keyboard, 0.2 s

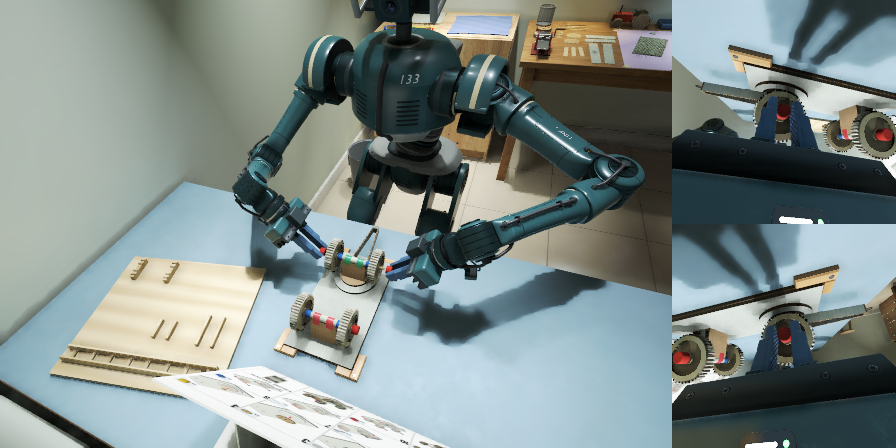R -94 642 588, 65 71 -28, 40 -1 92, 17. L 71 644 514, -65 70 29, -40 0 -92, 17. Base. Camera 712, -6 69 72, 100 9 0

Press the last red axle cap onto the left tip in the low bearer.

R> d2 s1 x17 L> a2 x17
